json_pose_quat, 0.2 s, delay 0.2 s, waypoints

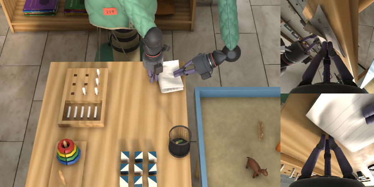R 565 162 15, 0 0 -100, 8 100 0, 11. L 556 262 29, 10 -90 -43, -5 43 -90, 4. Camera 1702 172 1357, -62 -4 -79, -2 100 -3
{"right": {"position": [0.565, 0.162, 0.015], "rotation": [0.001, -0.042, -0.999, 0.000], "gripper": 0.011}, "left": {"position": [0.556, 0.262, 0.029], "rotation": [0.029, -0.045, 0.846, -0.531], "gripper": 0.004}}

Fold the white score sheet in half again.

{"right": {"position": [0.559, 0.164, 0.015], "rotation": [-0.003, -0.041, -0.999, -0.002]}, "left": {"position": [0.552, 0.263, 0.023], "rotation": [0.037, -0.059, 0.845, -0.530], "gripper": 0.000}}
